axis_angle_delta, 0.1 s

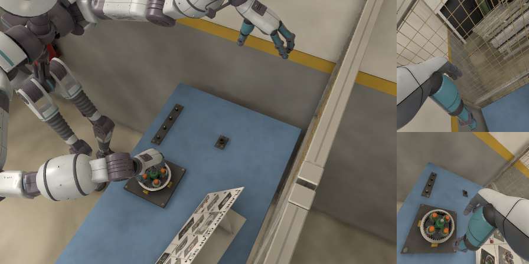R 738 -172 194, 0 1 -100, 23 97 1, 49, tips 21 11 153, 21 105 154, 9 54 93. L 953 189 665, 7 17 -98, -98 -15 -10, 119, tips 21 14 152, 30 -130 154, 6 -130 154. Camera 1253 -597 1458, -31 45 -84, 83 56 -1

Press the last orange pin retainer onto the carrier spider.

done
